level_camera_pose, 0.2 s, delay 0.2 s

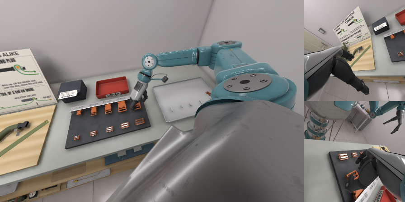R -63 457 336, -1 100 0, -64 0 -77, 28, tips 16 17 107, 16 76 107, 6 44 74. L -451 301 19, 0 100 0, 75 0 -66, 96, tips 15 12 123, 21 -106 124, 4 -106 125. Base. Head -49 52. Camera 527, 0 78 62, 100 0 0
R484614334499600500436500423028t500500500i500500500m500500500 L387575255500600500575500434096t500500500i500500500m500500500 B500500500 E500500

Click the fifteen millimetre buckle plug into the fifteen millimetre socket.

R503615339499600500457500410028
